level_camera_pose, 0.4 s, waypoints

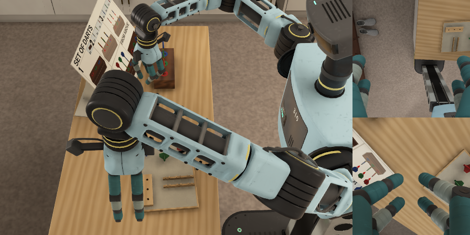R -99 969 966, -3 100 -2, 71 1 -70, 18, tips 18 -17 131, 19 17 131, -19 17 131, -19 -17 131. L -90 668 396, 0 100 0, -3 0 100, 112, tips 19 66 131, 19 -66 131, -19 -66 131, -19 66 131. Base. Camera 1194, -1 78 63, 100 1 0
R475742491497600498571501430018t500500500i500500500m500500500r500500500 L477667349500600500497500600112t500500500i500500500m500500500r500500500 B500500500

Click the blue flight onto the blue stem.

R470751455499600499575501434021t500499500i500501500m500501500r500499500
